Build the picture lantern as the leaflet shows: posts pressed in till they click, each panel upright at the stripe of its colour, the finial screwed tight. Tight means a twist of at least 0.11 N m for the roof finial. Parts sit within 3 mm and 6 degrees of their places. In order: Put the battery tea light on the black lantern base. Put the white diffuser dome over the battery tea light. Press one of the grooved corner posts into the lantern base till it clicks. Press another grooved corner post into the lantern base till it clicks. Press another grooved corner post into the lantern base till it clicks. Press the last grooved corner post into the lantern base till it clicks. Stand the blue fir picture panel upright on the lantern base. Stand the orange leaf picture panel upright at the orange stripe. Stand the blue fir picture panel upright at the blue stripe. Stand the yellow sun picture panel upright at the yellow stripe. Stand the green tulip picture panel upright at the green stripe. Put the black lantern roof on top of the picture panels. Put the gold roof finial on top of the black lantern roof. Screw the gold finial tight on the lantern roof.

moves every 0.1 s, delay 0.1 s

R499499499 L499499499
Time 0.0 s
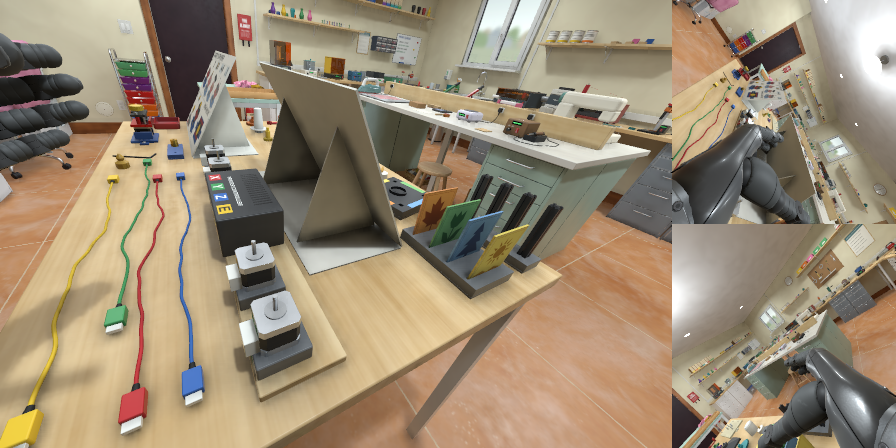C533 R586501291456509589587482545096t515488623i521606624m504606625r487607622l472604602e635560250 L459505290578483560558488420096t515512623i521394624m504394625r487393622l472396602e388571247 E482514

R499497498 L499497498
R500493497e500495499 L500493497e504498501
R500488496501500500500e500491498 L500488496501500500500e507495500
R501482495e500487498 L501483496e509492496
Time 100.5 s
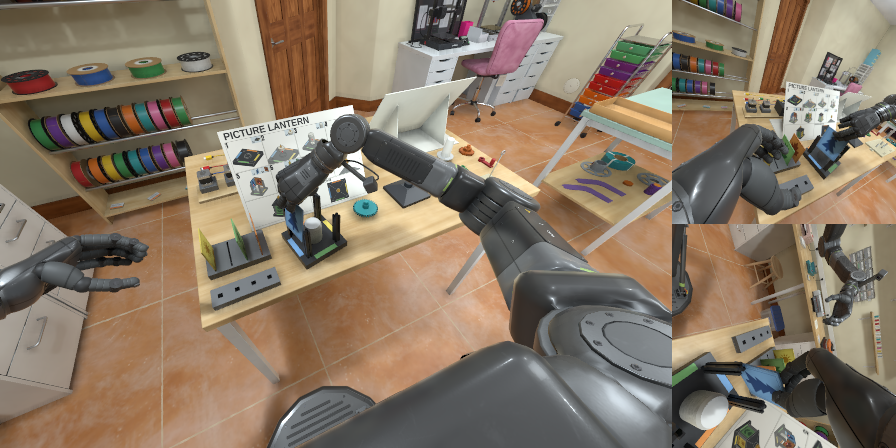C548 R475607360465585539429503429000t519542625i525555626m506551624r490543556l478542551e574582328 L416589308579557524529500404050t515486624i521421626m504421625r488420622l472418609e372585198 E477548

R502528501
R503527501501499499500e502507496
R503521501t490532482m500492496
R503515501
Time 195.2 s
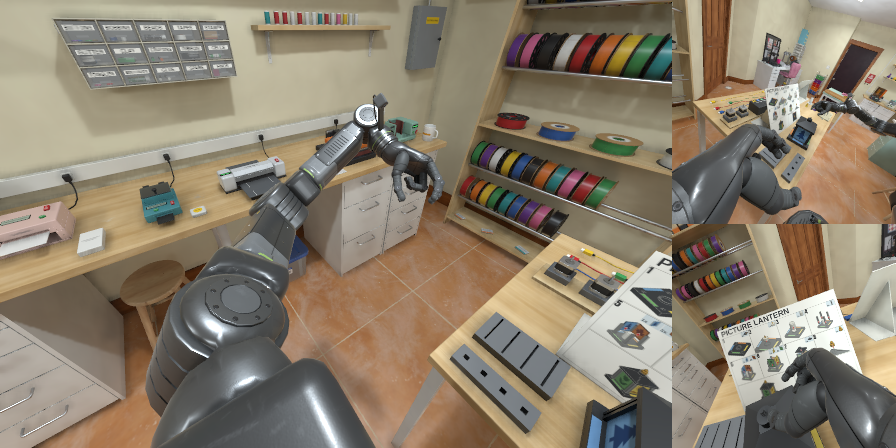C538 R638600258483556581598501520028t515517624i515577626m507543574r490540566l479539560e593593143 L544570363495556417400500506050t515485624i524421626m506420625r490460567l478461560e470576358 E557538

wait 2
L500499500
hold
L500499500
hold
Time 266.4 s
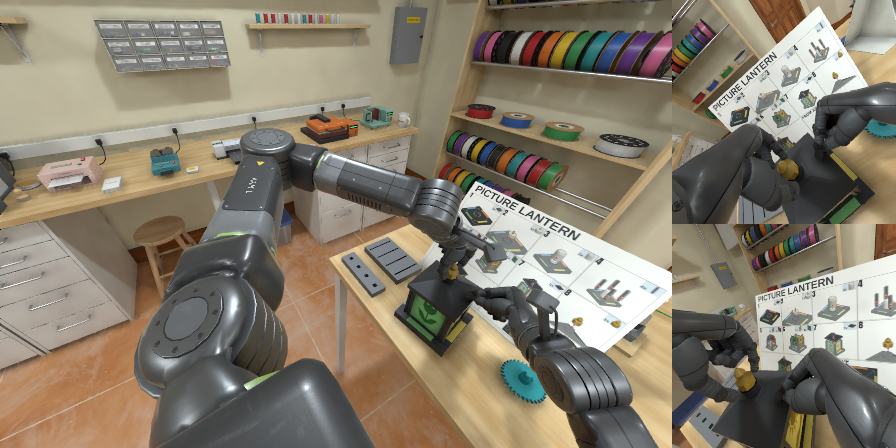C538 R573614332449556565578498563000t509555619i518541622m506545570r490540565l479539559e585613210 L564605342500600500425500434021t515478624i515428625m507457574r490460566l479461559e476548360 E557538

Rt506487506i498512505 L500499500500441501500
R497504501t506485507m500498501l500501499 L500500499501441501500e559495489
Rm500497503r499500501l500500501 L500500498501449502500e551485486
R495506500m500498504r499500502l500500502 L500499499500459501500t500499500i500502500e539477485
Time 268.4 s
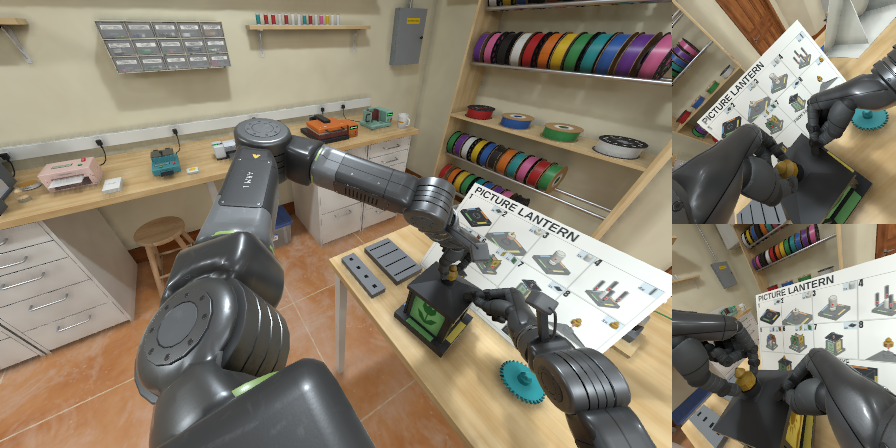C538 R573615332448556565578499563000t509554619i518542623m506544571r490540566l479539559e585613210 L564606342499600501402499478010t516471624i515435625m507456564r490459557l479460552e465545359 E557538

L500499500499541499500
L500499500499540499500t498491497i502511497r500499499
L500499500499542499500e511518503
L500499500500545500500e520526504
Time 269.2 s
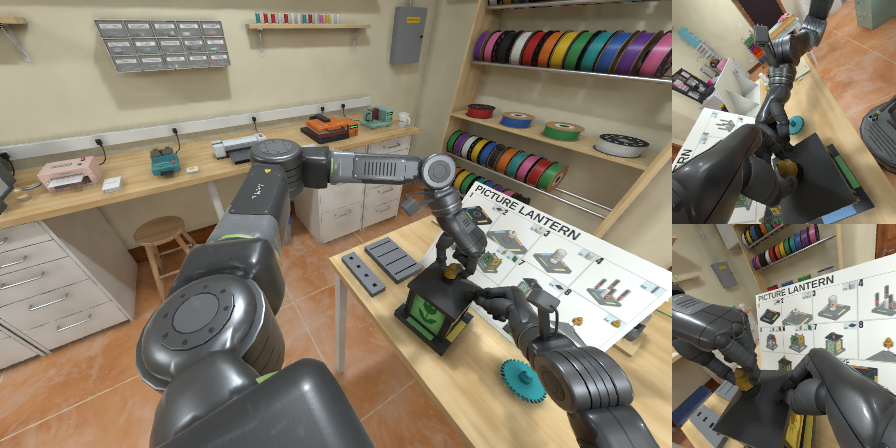C538 R573614332448556565578499563000t509554619i518542623m506544571r490540566l479539559e585613210 L564605342501600501447499585010t516470624i515434625m507455563r490458556l478459551e479554360 E557538

L500498499499536501500t499495499i501507499
L499498499499521501500t500499500i500501500
L499499499500510501500t500501500i500499500
L499499499500504501500t500501500i500498500
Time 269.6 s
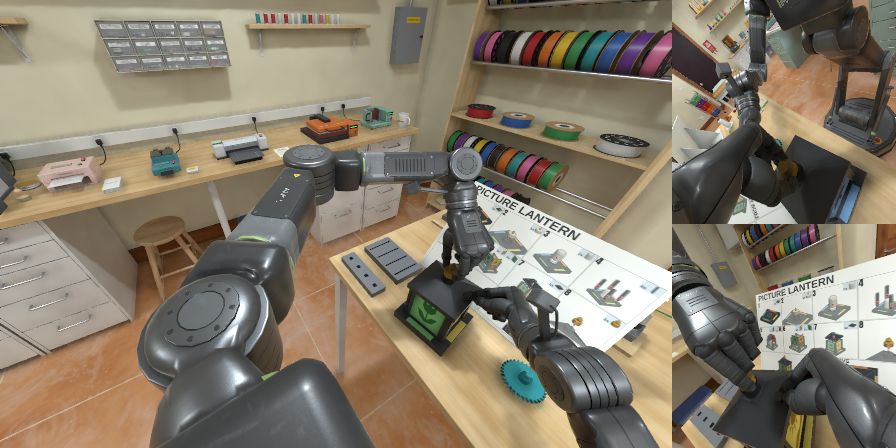C538 R573614332448556565578499563000t509554619i518542623m506544571r490540566l479539559e585613210 L564605342501600500487500599012t516471624i515433625m507455563r490458556l478459551e488555359 E557538

Lt499502500i500498500
Lt500502500i500498500
Lt500504500i500497500
Lt500505500i500498500m500501503r500501502l500501502
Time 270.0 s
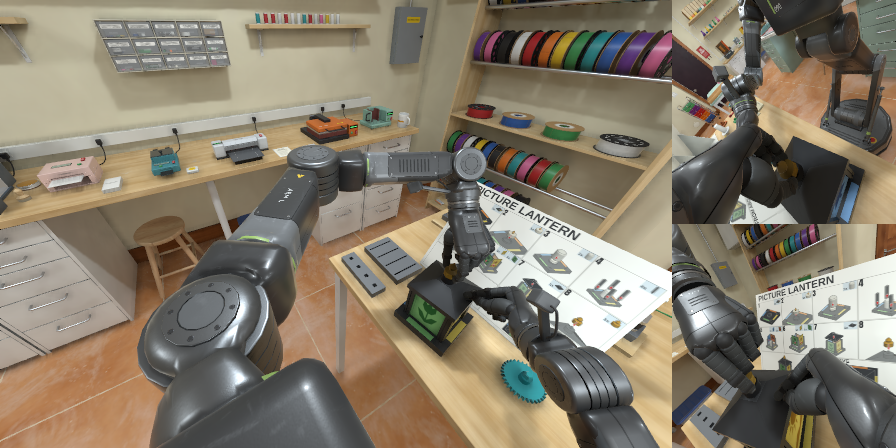C538 R573614332448556565578499563000t509554619i518542623m506544571r490540566l479539559e585613210 L564605342500600500490500599015t516473624i515430625m507455563r490458556l478459551e489555359 E557538

L499499499500499500500m500501507r500501504l500501503
L499499499500489500500t499503500i500499500m500501508l501503504
L499500500500475500500m499500506r500501506l501501505
L499500500500459499500m499500504e461498504
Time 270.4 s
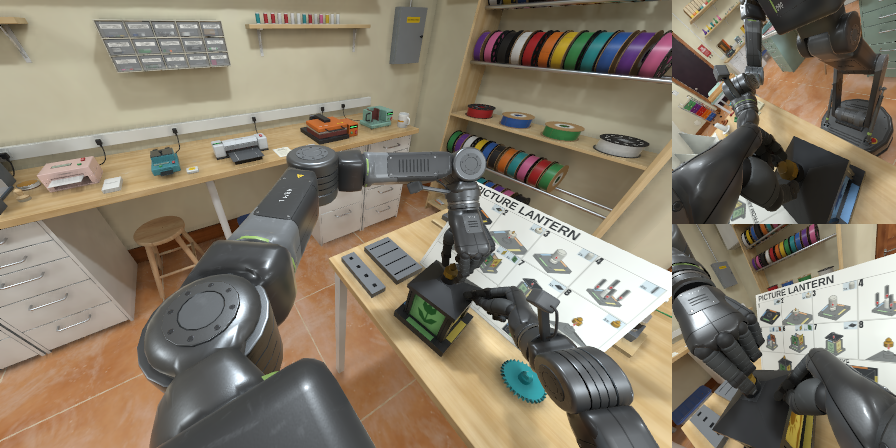C538 R573614332448556565578499563000t509554619i518542623m506544571r490540566l479539559e585613210 L564605342500600500481500598020t515478624i515428625m507457570r490459560l479461555e485556359 E557538

Re496500500 L499499500500448499500r500501505l500499503
Re497501501 L499498499500445499500m500500502r500500502l500500502e454491501
L498501499500448500500r500500502
L500497499500451499500
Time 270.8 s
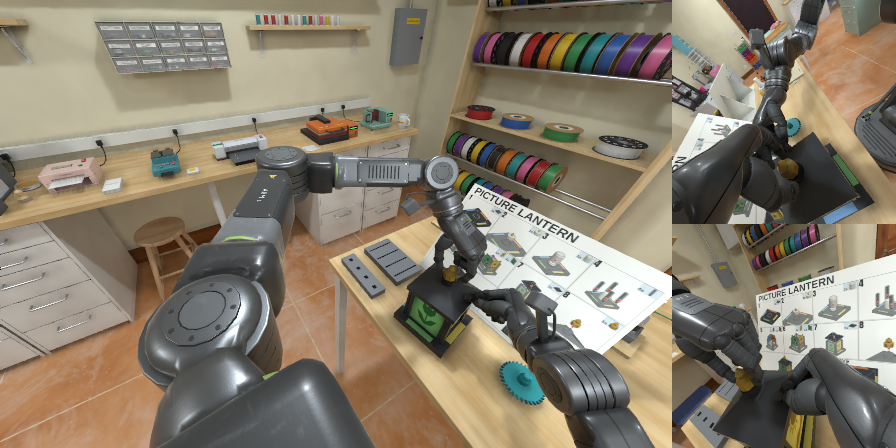C538 R573615332448556565578499563000t509554619i518542623m506544571r490540566l479539559e585613210 L564606342499600501424499565021t515478624i515428625m506457573r490460565l478461559e469554360 E557538

L500498499500454499500
L500499498500456499500
L499500498500457500500
L500499499500457500500
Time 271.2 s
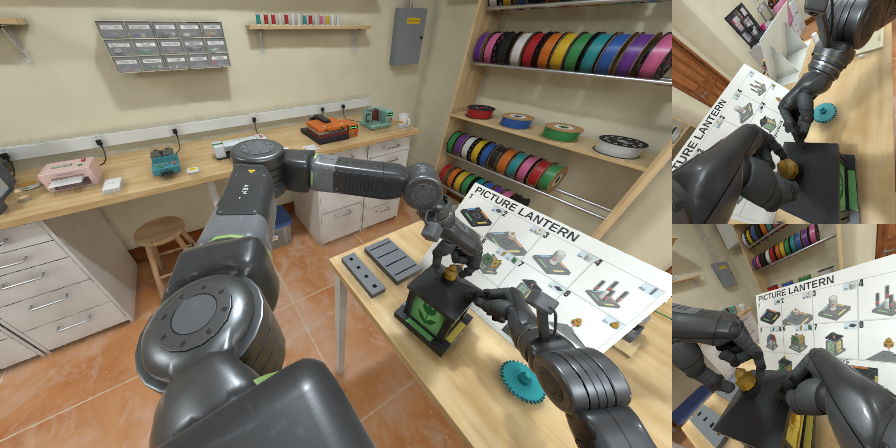C538 R573615332448556565578499563000t508554619i518542623m506544571r490540566l479539559e585613210 L564606342500600501400500509021t515479624i515428625m506457574r490460566l478461559e464552360 E557538

L501498500500456499500
L501499500500452499500
L500499499500447500500
L500499499500443500500e548495500
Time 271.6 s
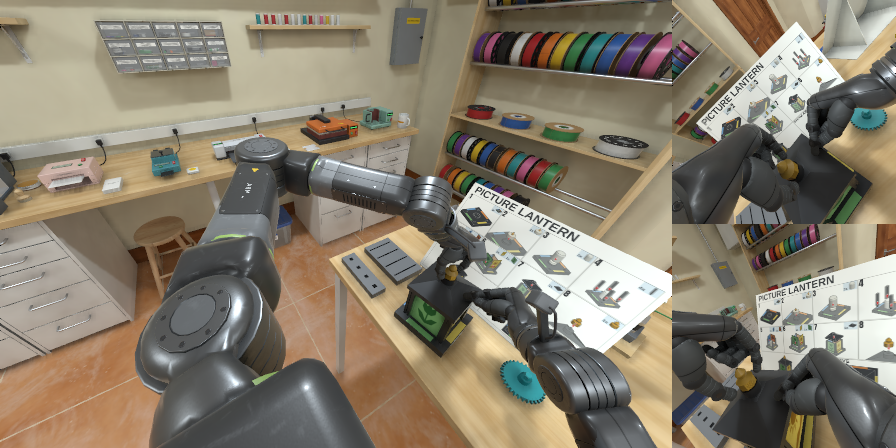C538 R573615332448556565578499563000t508554619i518542623m506544571r490540566l479539559e585613210 L564606342500600500413500450021t515479624i515428625m506457574r490460566l478461559e471552360 E557538

L500499500500441501500
L500499500501440501500e560494493
L500500499500441501500e559495489
L500499499501448501500e552486486
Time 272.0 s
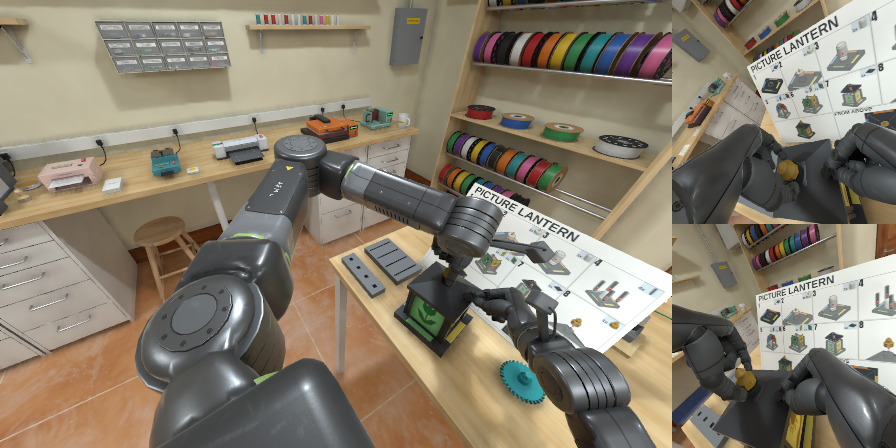C538 R573615332448556565578499563000t509554619i518542623m506544571r490540566l479539559e585613210 L564606342501600500474500403021t515479624i515428625m506457574r490460566l478461559e492550358 E557538

L499499499500458501500t500499500i500502500e539478486
R495505500 L498499500500473502500t500493500i500507500e525479489
L498499500500486501500t500489500i500512500e513485493
L498499500500493501500t500497500i500503500
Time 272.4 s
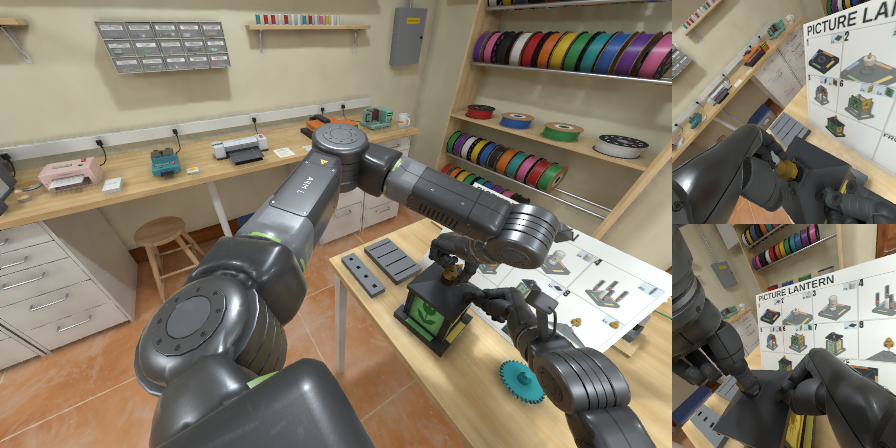C538 R573615332448556565578499563000t509554619i518542623m506544571r490540566l479539559e584614210 L564606342500600500523500403015t515475624i515432626m506457574r490460566l478461559e502543354 E557538

L499499499500496500500t501494498i501506498m500500499r500500498l501500499
L499500500500507500500t501490497i501509497m500500497r500500497l501500497
L499499500500522500500
L499499500500539500500t501490498i501510497m500500497r500500497l501500497
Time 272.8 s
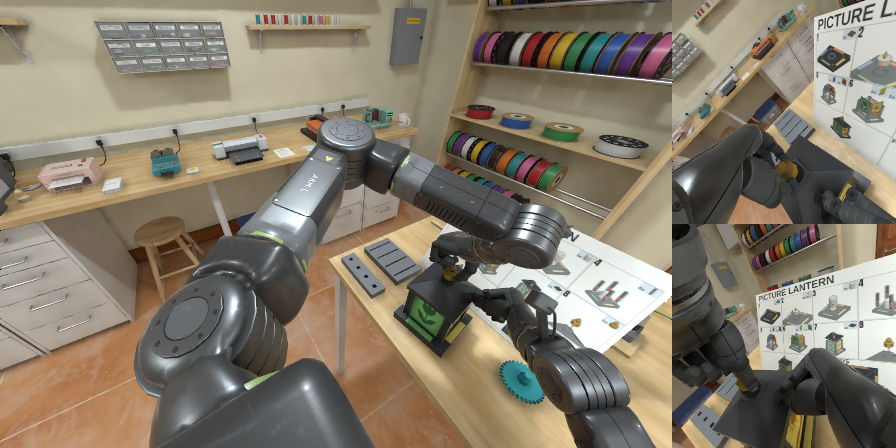C538 R573615332448556565578499563000t509554619i518542623m506544571r490540566l479539559e584614210 L564606342500600500521500402011t515472624i515435625m506457572r490460564l479461557e501542354 E557538

L499499500500551500500m500500497r500500497e457496511
L499499500500558500500t500489498m500500497l500500498
L499499500500560500500m500500497r500500497l500500498
L499499500499558500500
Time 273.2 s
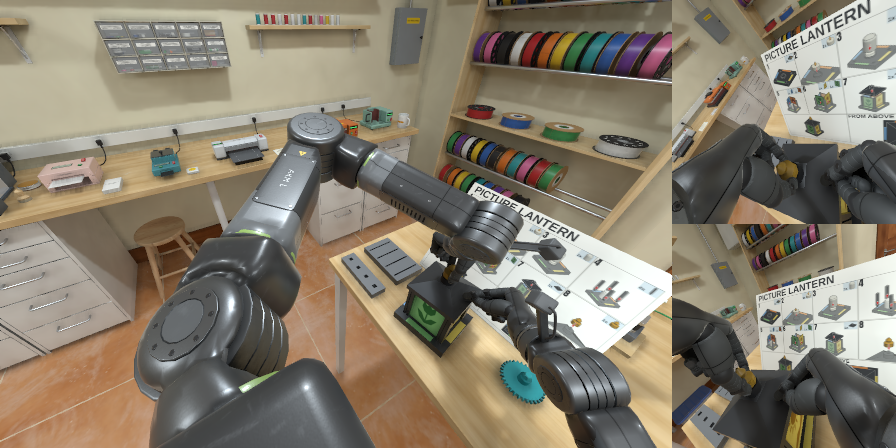C538 R573615332448556565578499563000t509554619i518542623m506544571r490540566l479539559e585613210 L564606342499600500454500411010t516472624i515436625m506457568r490460561l479461555e482542359 E557538

L499499500499556499500m500500497r500499497l500499498e450509502
L499499500500552499500
L499499500500547499500
L499499500499543499500t499490497m500499498r500499498l500499499
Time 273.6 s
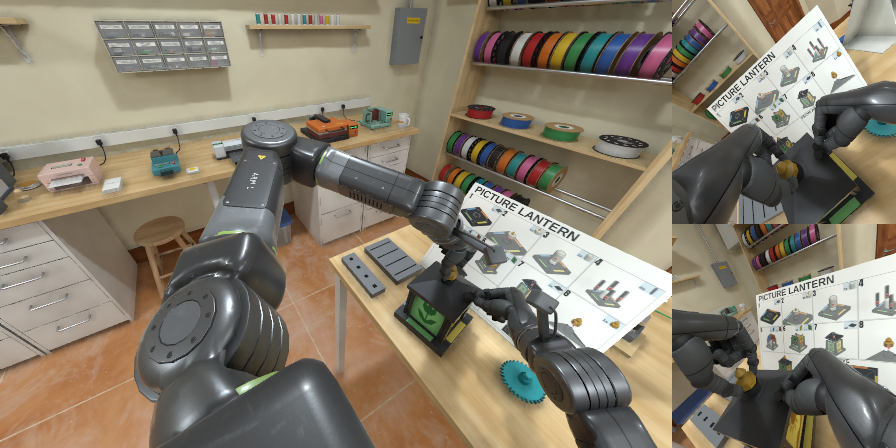C538 R573615332448556565578499563000t508554619i518542623m506544571r490540566l479539559e585613210 L564606342499600501406499465010t516471624i515435625m506457565r490459558l479460552e467545359 E557538

L499499500499541500500
L500499500499540499500
Rm500500503 L500499500499539499500t498492497m500499499r499498499l500499499
L500499500499543500500e512515503
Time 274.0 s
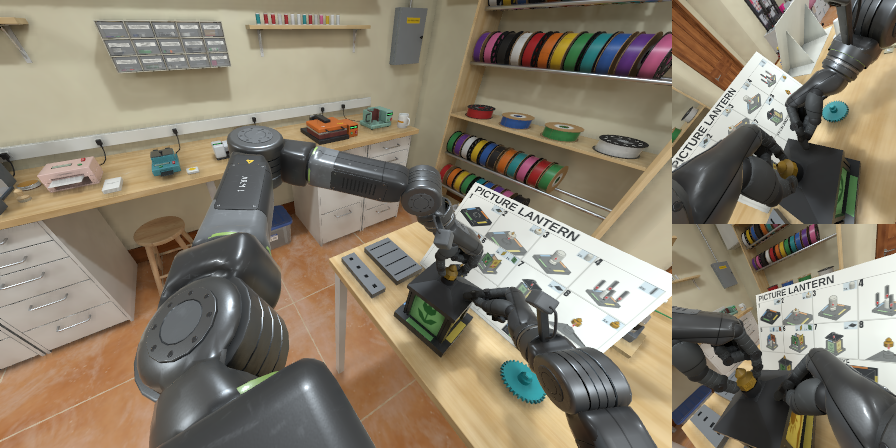C538 R573615332448556565578499563000t508554619i518542623m506544571r490540566l479539559e585613210 L564606342500600501402500520010t516471624i515434625m506456563r490459556l478459551e465548360 E557538

L500499500499547500500e522520504
L500499500499551501500
L500499500499555500500
L500498499499555500500
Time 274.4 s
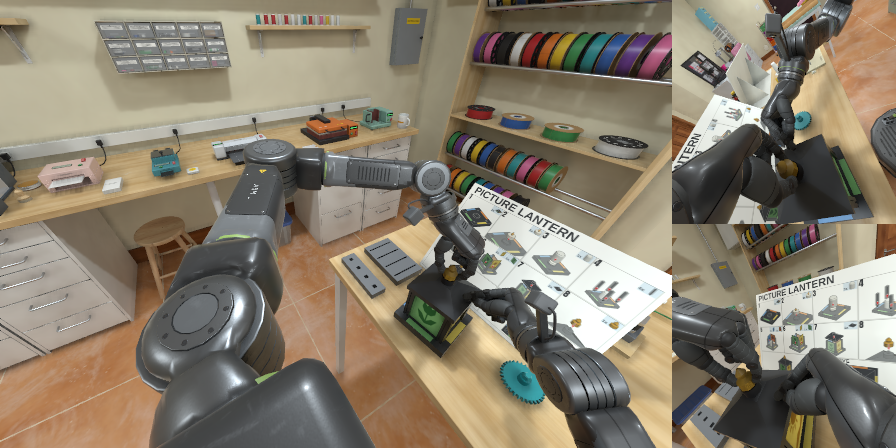C538 R573615332448556565578499563000t509554619i518542623m506544571r490540566l479539559e585614210 L564606342500600501433499574011t516470623i515434625m506455563r490457556l478458551e476554360 E557538

L500498499499547500500
L500498499499535501500t498495499i501507499
L499498499500520501500t500499500i500501500
L499498499500510501500t500501500i500499500
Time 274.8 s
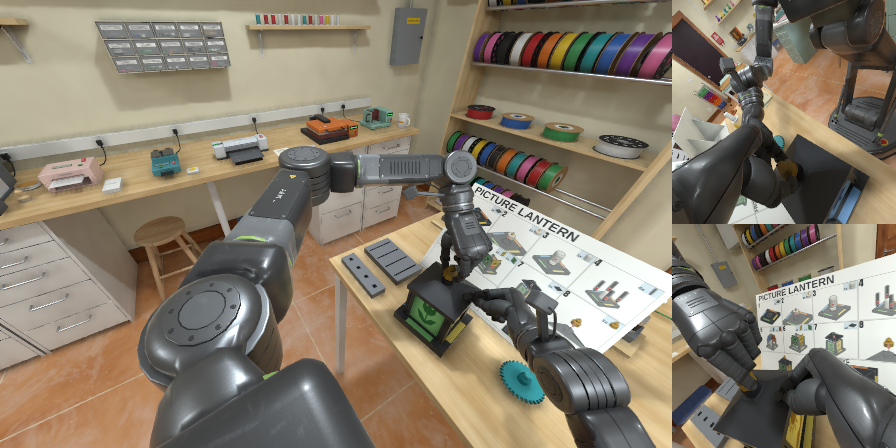C538 R573615332448556565578499563000t508554619i518542623m506544571r490540566l479539559e585614210 L564606342501600500484500599011t516471624i515434625m506455563r490457556l478458551e488556359 E557538

Lt500501500i500498500
Lt500502500i500498500
Lt500503500i500498500
Lt500503500i500498500
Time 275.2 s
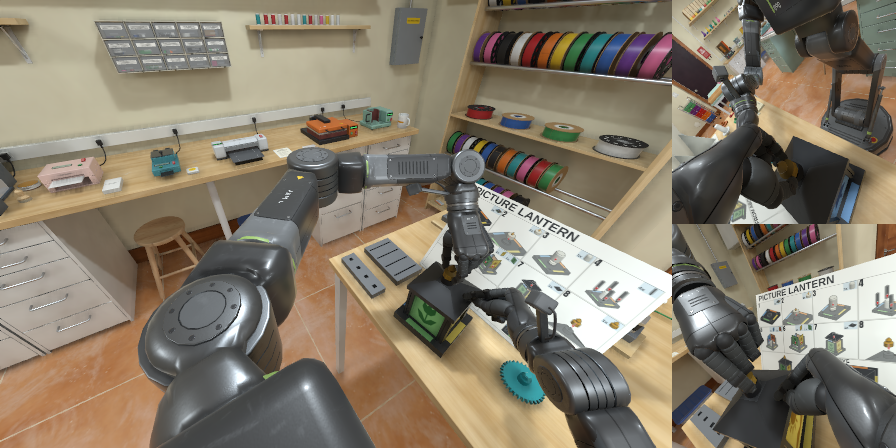C538 R573615332448556565578499563000t508554619i518542623m506544571r490540566l479539559e585614210 L564606342500600500489500599016t516474624i515431625m506455563r490457556l478458551e489556359 E557538

Lt500504500i500498500m500501504r500501504l500501503
L500499499500498500500t499503500i500498500m500502507
L500500500500487500500t499503501m500502507r500502507l501502506e489497502
L499500500500473500500i500499500m500500506r500500504l500501503
L498499500500458500500m500500502r500499503l500500503
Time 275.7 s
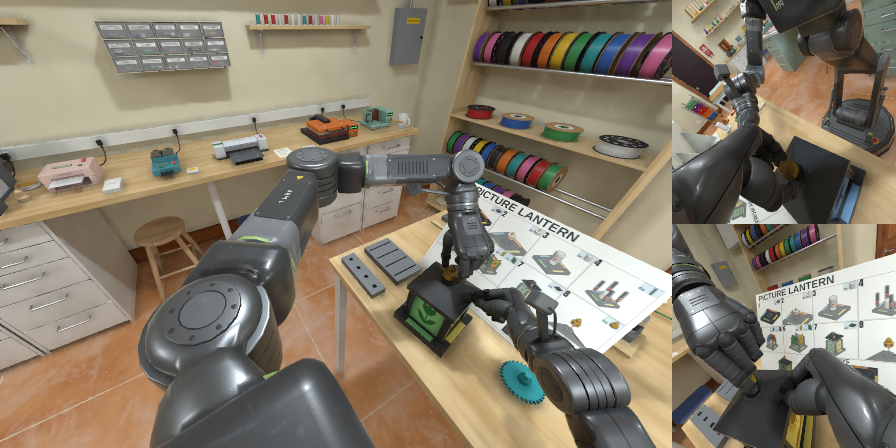C538 R572615332448556565578499563000t509554620i518542623m506544571r490540566l479539559e585614210 L564606342500600500479500598020t515478624i515428625m506457570r490459562l478460556e485555360 E557538

L498498499500448500500m500500502r500500502l500500502
L499498499500446499500m500500502e455493501
L500499499500448499500
L500499499500452499500m500499502r500501501l501500501
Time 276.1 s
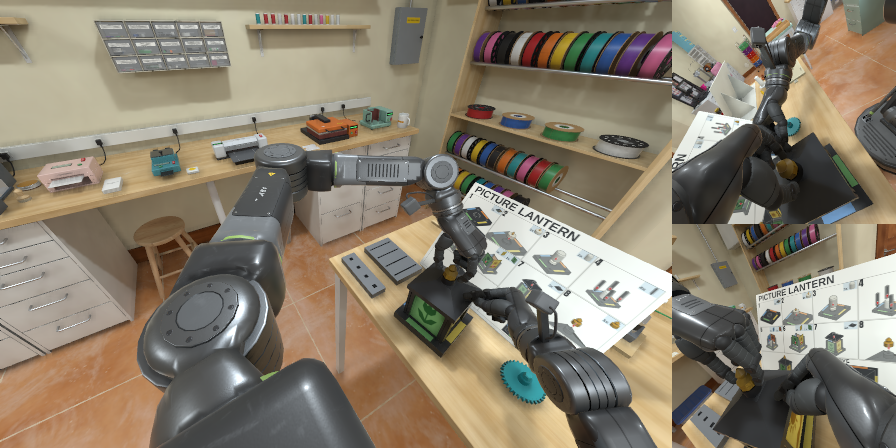C538 R573615332448556565578499563000t508554619i518542623m506544571r490540566l479539559e585613210 L564606342499600500423499563021t515478625i515428625m506457573r490459564l478460558e469554360 E557538

L500499498500455499500
L500498498500457499500r500501501
L500499498500457500500r500500501l500501501
L500499500500456500500r500500501
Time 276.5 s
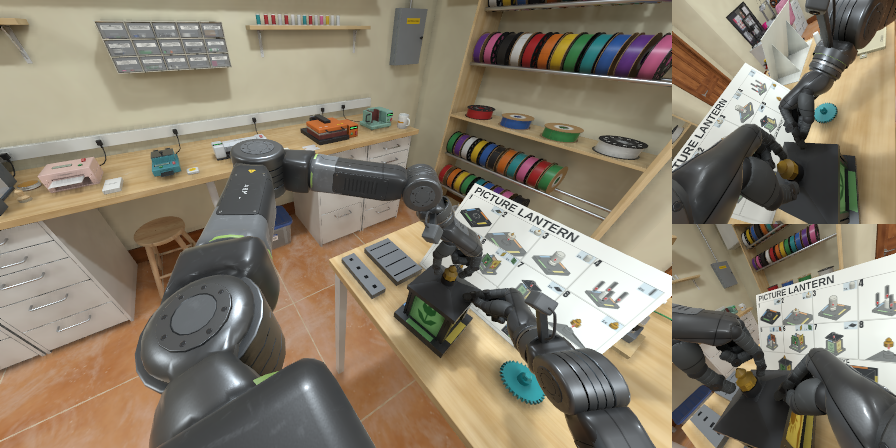C538 R573615332448556565578499563000t508554619i518542623m506544571r490540566l479539559e585614210 L564607342500600500400500508021t515478625i515428625m507456574r490460565l479460559e464552360 E557538

L500499500500455500500
L500499500500451500500
L500499499500447500500e538496501
L501499499501443500500
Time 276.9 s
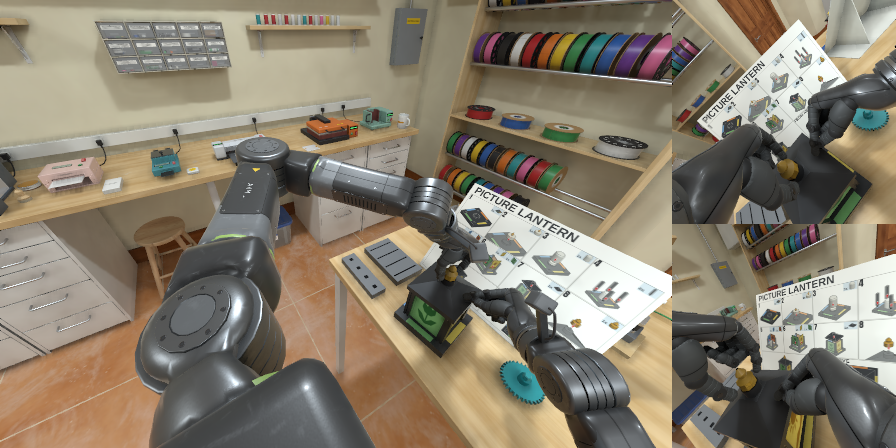C538 R573615332448556565578499563000t508554619i518542623m506544571r490540566l479539559e585614210 L564607342500600499414499448021t515478625i515428625m507456574r490460566l478461560e472551360 E557538

L501499500501441500500e557492496
L500499500500440501500
L499499500500441501500e558492488
L499499499500449501500e548486487
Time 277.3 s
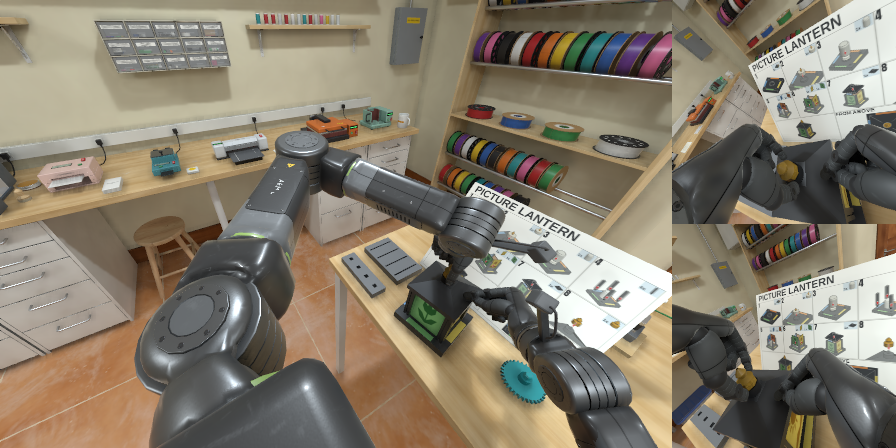C538 R573614332448556565578499563000t508554619i518542623m506544571r490540566l479539559e585613210 L564606342501600499476499403021t515478625i515428625m507456574r490460566l478461560e492548358 E557538

L499499499501460501500t500497500i500503500e538478486
L499499499500475502500t500491500i500508500e524479489
L499499499500486501500t500494500
L499499500500493501500t500494499i501506499m500500499r500500499l501500499e506491496
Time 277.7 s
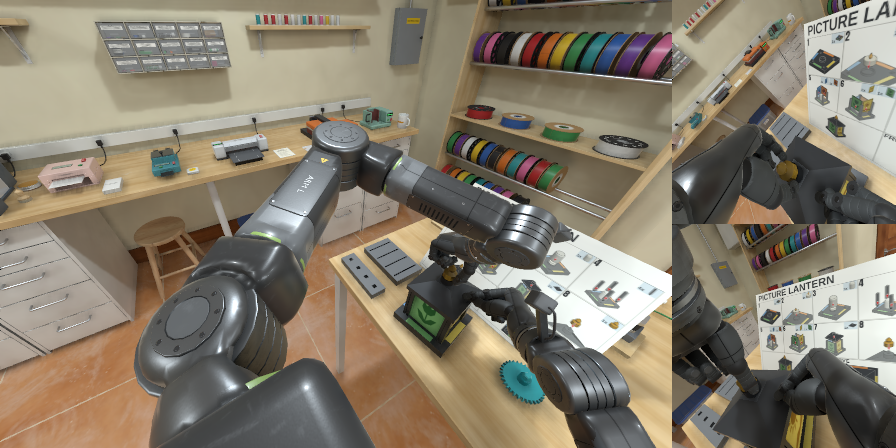C538 R572615332448556565578499563000t508554620i518542623m506544571r490540566l479539559e584614210 L564606342500600500524500403014t515474625i515433626m507456574r490460566l478461560e503542354 E557538

Lt501491497i501508497m500500497r500500497l501500497
L499499500500507500500t501488497i501510497e496492500
L499499500500519500500i501508498m500500497r500500497l501500497
L499498500500534500500i502509498m500500497r500500497l501499497
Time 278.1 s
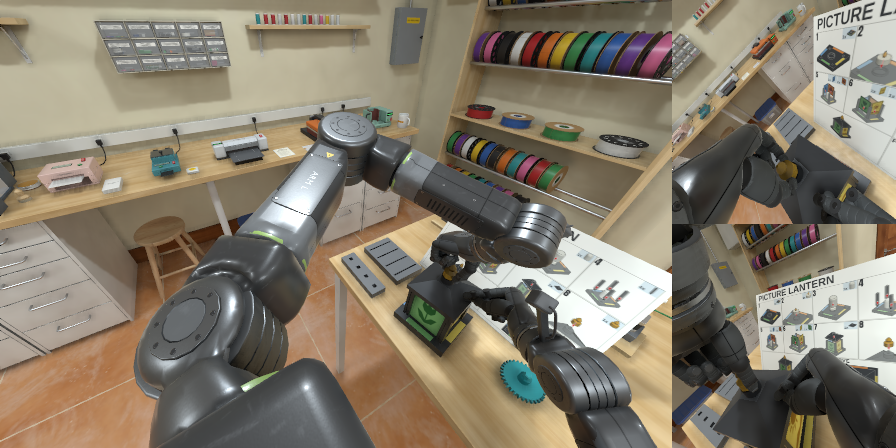C538 R572615332448556565578499563000t508554620i518542623m506544571r490540566l479539559e584613210 L564606342500600500522500402011t515472624i515435625m507456571r490460563l479461557e501539354 E557538

L499499500500543500500m500500497
L499499500500549499500m500500497r500500497l500500498
L499499500500551499500m500500497r500499497l500500498
L499498500500551500500
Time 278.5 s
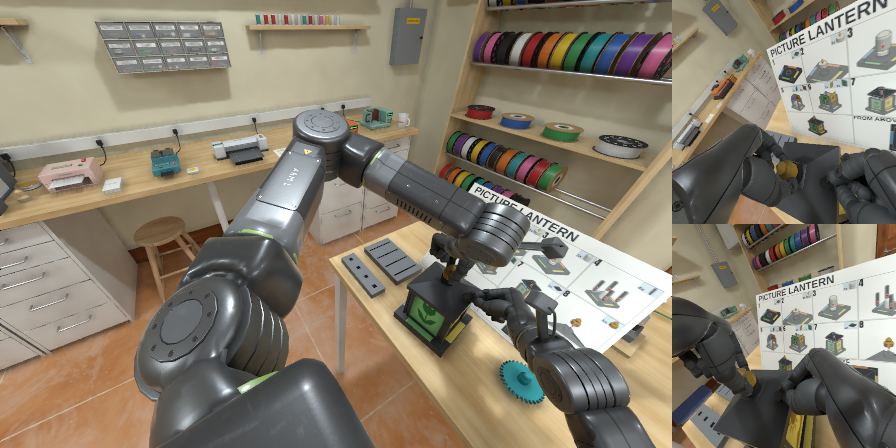C538 R573615332448556565578499563000t508554619i518542623m506544571r490540566l479539559e585614210 L564607342500600500465500406011t515472624i516435625m507456567r490460560l479460554e486541358 E557538

L499498500500551500500m500500497r500499498l500499498
L499499500500551499500e453508502
L499499500499550499500
L499498500499542499500t500489497m500499498r500499499l500499499
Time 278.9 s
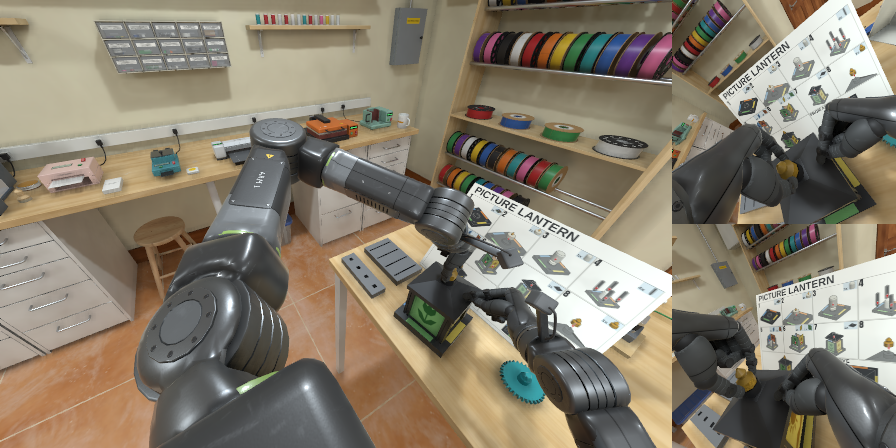C538 R573615332448556565578499563000t508554620i518542623m506544571r490540566l479539559e585614210 L564607342499600501413500451011t516471624i516435625m507456564r490459557l479460552e469544359 E557538

L500498500499533499500
L500498500500520499500
Lt499490497i501510497r499499499
hold
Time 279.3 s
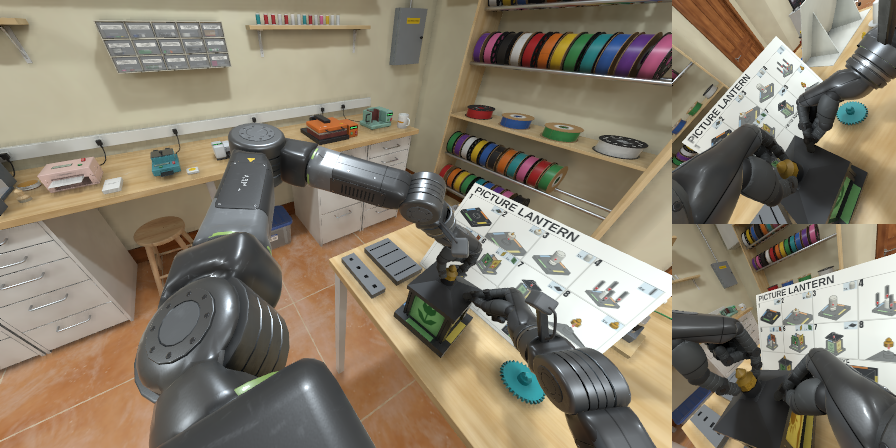C538 R573615332448556565578499563000t508554620i518542623m506544571r490540566l479539559e585614210 L564606342500600501401500488011t517471624i516435625m507455563r490458557l478459551e465546359 E557538

hold
hold
L500499500499507500500t500481494i503518494m500500501r500500501l500500501
L500499500500514500500t501470488i505528488
L500498500500517500500t502467486i505531486
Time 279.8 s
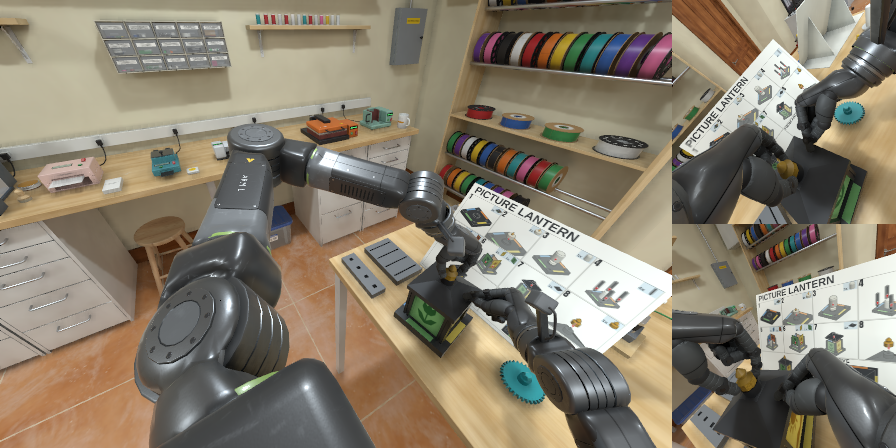C538 R573615332448556565578499563000t508554620i518542623m506544571r490540566l479539559e585614210 L564607342500600500400500494010t517471624i516436625m507455563r490458557l478459551e464546359 E557538

L499498499500517500500t502466486i506531486r500499499l500500499
L500498500500518500500i506532486
L500498499500518500500m500500499
L500498499500518500500t501467485i506532485e505498500
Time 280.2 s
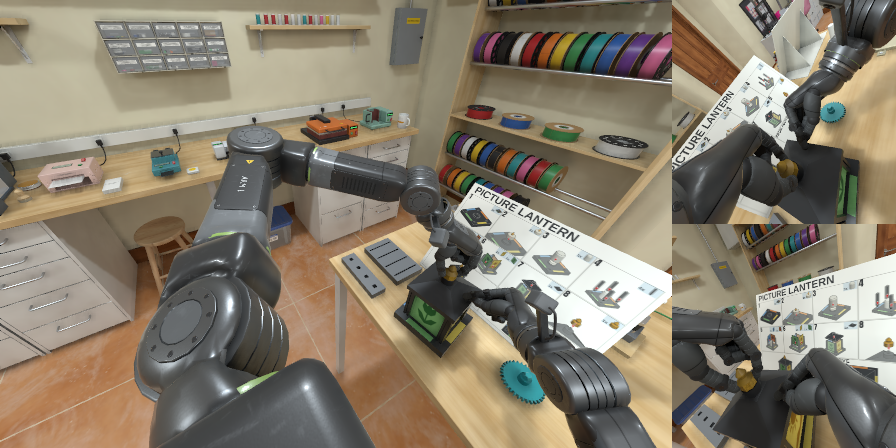C538 R573615332448556565578499563000t508554620i518542623m506544571r490540566l479539559e585614210 L564606342500600500402500517009t517470624i515436625m507455563r490457556l478459551e464547359 E557538

L500499499500518500500
L500498500500518500500
L500498500500518500500
L500499500500518500500
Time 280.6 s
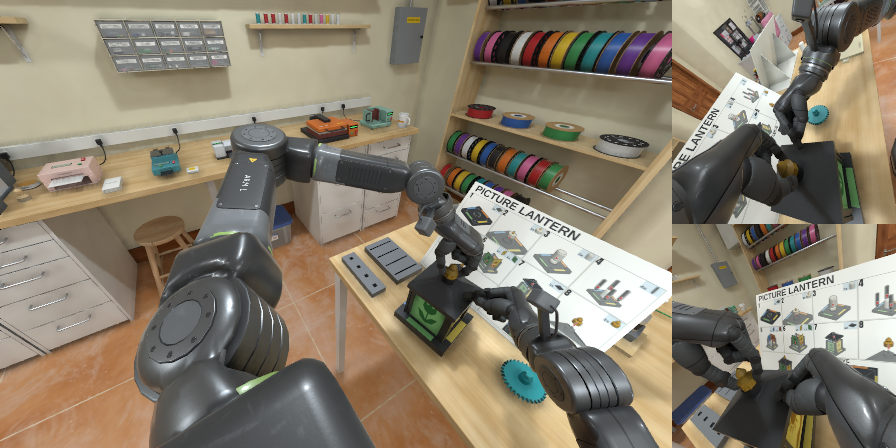C538 R573614332448556565578499563000t508554620i518542623m506544571r490540566l479539559e585613210 L564606342500600500409500540009t517470624i515436625m507455562r490457556l478459551e467547360 E557538

L499499499500517500500
L500498499500518500500
L500498499500518500500
L500499500500518500500
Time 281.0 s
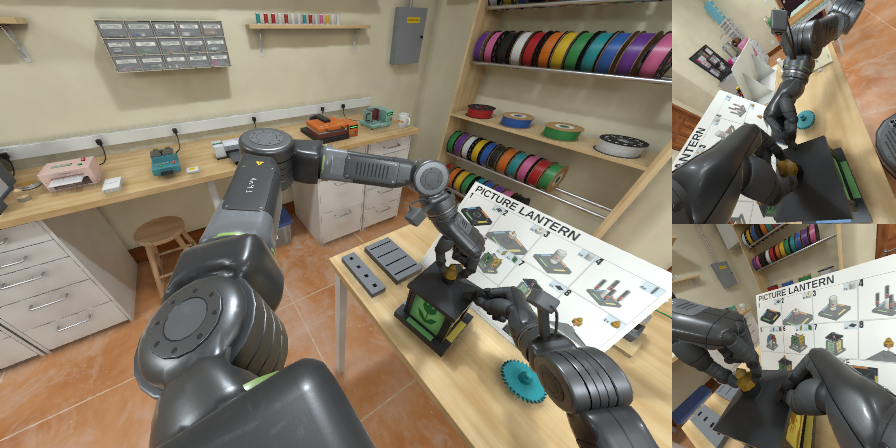C538 R573614332448556565578499563000t508554620i518542623m506544572r490540566l479539559e585613210 L564606342501600500421500561009t516470624i515436625m507455562r490457556l478459551e470549360 E557538

L499499500500518500500
L499499499500518501500
L500498499500518501500e517500500
L500498499500518500500
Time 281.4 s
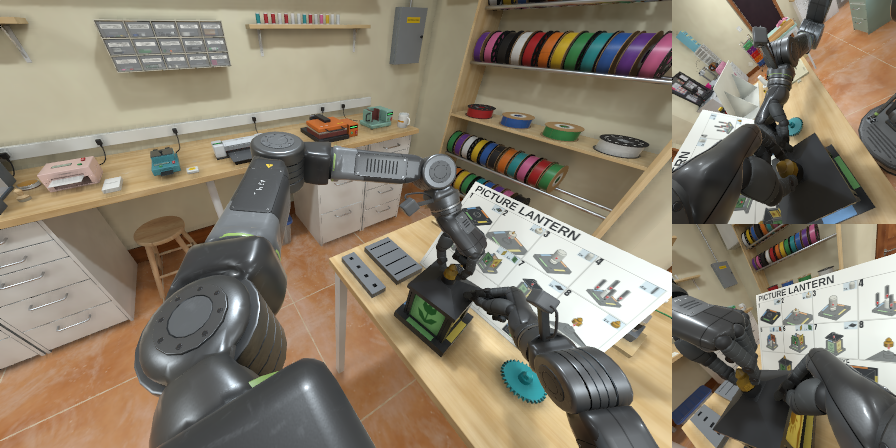C538 R573614332448556565578499563000t508554620i518542623m506544572r490540566l479539559e585613210 L564606342500600500438500578009t517470624i515436625m507455562r490457556l478459551e476550360 E557538

L499499499500517500500t500468486i506533485
L499499499501513500500
L499498499501509500500
L499498499500506500500
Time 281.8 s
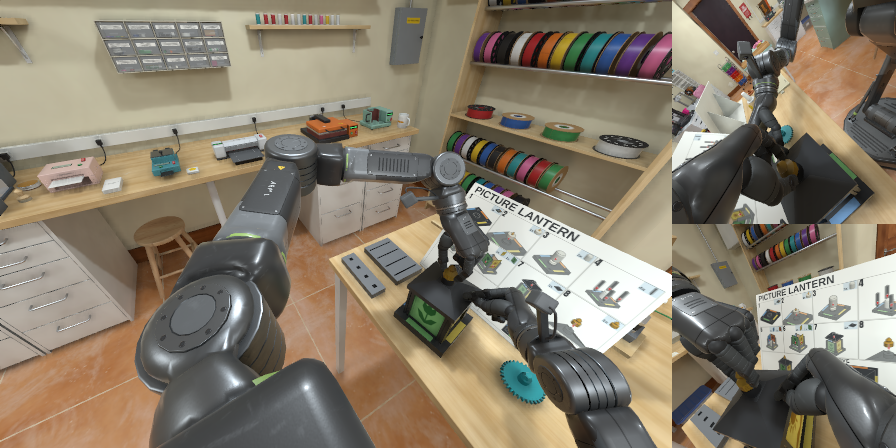C538 R573615332448556565578499563000t508554620i518542623m506544572r490540566l479539559e585613210 L564606342501600500455500589009t518469624i515436625m507455562r490457556l478459551e480551360 E557538

L499499499500506501500
L499499499500506501500
L499499499500498499500
hold
